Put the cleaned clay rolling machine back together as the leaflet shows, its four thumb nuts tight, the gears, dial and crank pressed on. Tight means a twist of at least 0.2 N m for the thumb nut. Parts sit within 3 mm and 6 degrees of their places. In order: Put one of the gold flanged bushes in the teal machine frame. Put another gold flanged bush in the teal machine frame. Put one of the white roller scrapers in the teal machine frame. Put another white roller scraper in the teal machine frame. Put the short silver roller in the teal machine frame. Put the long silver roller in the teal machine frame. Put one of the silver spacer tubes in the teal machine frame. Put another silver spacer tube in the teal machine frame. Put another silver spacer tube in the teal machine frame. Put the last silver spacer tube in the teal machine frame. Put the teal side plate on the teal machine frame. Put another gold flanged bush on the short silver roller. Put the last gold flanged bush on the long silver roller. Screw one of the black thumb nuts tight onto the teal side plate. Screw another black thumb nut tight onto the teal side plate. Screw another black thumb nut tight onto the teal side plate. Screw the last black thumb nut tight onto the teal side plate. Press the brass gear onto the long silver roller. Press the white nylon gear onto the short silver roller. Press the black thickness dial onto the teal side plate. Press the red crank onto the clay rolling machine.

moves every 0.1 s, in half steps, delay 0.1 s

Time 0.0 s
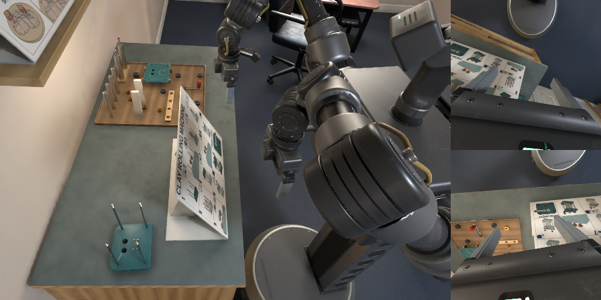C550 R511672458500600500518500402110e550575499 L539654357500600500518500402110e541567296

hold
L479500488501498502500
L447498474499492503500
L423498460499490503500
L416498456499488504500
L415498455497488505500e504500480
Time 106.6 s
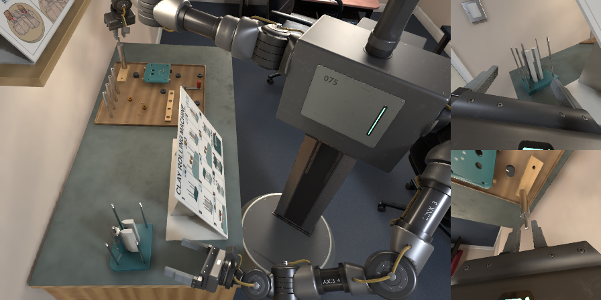C550 R399682552475592531422500437023e454612481 L479699324405500530526550583110e603671305

R499502502
R498508504
R495516507
R492522509
R492526514
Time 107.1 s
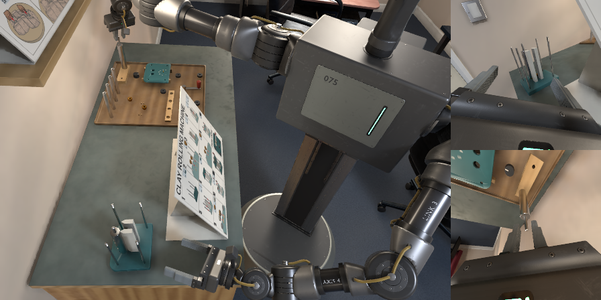C550 R398685553475591531422500437023e454613483 L479699324405500530526550583110e603671305

R492526514
R491526511
R492524509
R492518508
R495510507
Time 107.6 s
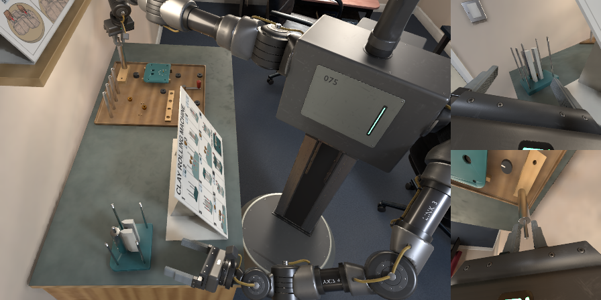C550 R396691556475592531422500437023e458618491 L479699324405500531526550583110e603670305

hold
hold
hold
R500500500500500500477
hold
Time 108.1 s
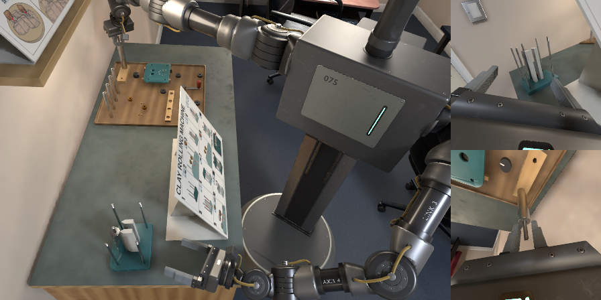C550 R395692556475591531422500437023e460619494 L479699324405500530526550583110e603671305

R502500501
hold
hold
hold
hold
hold
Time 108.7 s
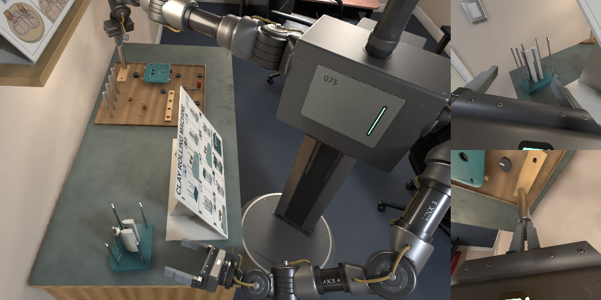C550 R395692556474591531422500437007e460619494 L479699324405500530526550583110e603671305

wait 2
R503500499
hold
R503500499500498500500
hold
R501500498500500500500
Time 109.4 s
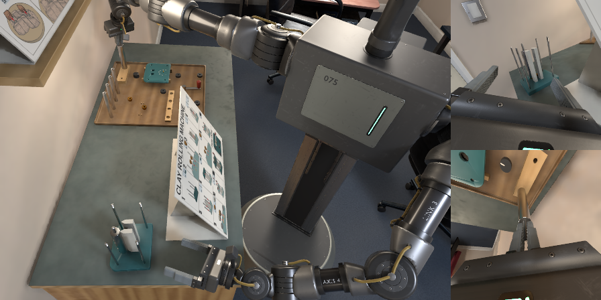C550 R396692556474591531423500437007e459619493 L479699324405500530526550583110e603671305

hold
R500494500
R500486500
R502472501
R505462498
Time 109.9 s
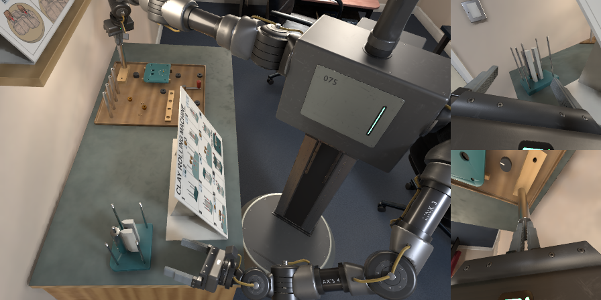C550 R395691556474591531422500437007e460618493 L479699324405500531526550583110e603671305

R511454485500504500500
R520454469500510500500
R529466449502516501500
R540484434503520499500
R546494426501522498500
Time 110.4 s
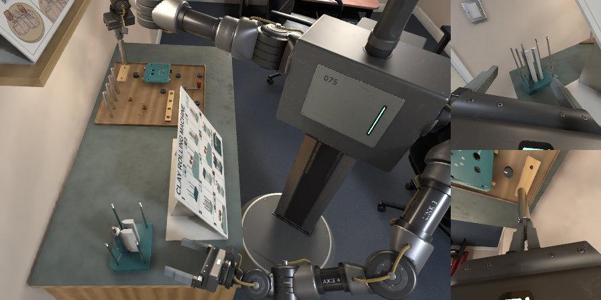C550 R400682549476591533418499443007e453613479 L479699324405500530526550583110e603671305

R550496426499524497500
R552496427499524497500
R550498426500524500500e487498400
R546498424500526500500 Le501498498
R545500423499530497500e498498410
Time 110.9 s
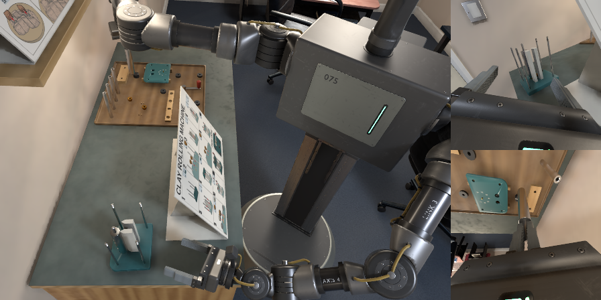C550 R412680530483591537408499461007e446613450 L479699324405500531526550583110e603670306

R544502421499532497500
R540500419501534498500
R539506421501536498500
R538506418498538499500
R536504418498538499500
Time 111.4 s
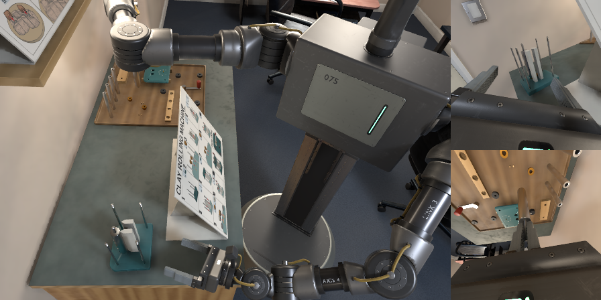C550 R422681510495591541401499489007e447614427 L479699324405500530526550583110e602670305

R534502417501538498500
R534502419501538498500
R534502417500538500500
R532502418498538499500
R531502420498538499500e525476448
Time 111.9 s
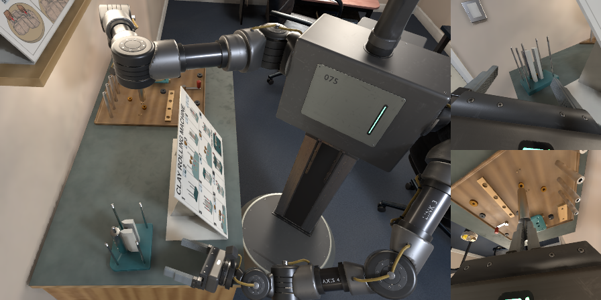C550 R431682489508591540403499523007e452613409 L479699324405500530526550583110e602670305

R530500422500538500500
R528500421500538500500
R523498423500538500500
R520502426498538499500
R516502428498538499500
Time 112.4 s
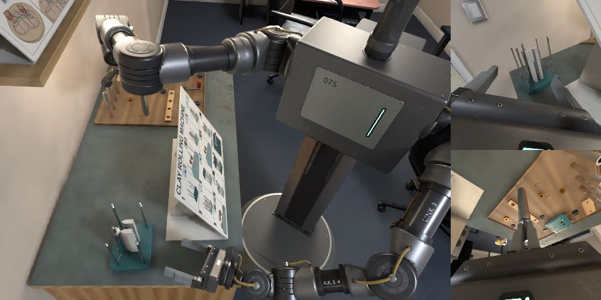C550 R438683469521591535416499554007e459607397 L479699324405500531526550583110e603671304

R516502428500538500500
R515500430500538500500
R514500429500538500500
R511500431498538499500
R511500431498538499500
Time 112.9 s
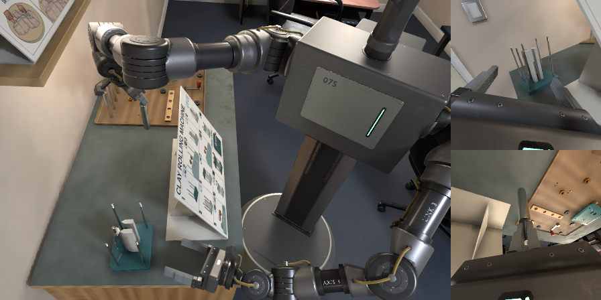C550 R442683451532591525439499579007e463600393 L479699324405500531526550583110e603671304

R511500431500538500500
R509500430500538500500
R509500430500540500500
R507498429499540502500
R506500431499538502500
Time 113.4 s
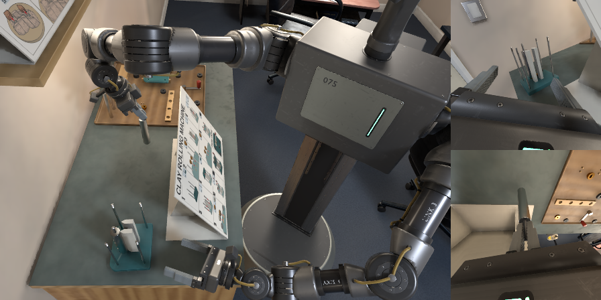C550 R444684433539591513470499595007e465593393 L479699324405500530526550583110e603671304

R505500428498538499500
R506500426498538499500
R504500425500538500500
R504500425500538500500
R503500425500538500500e502476505
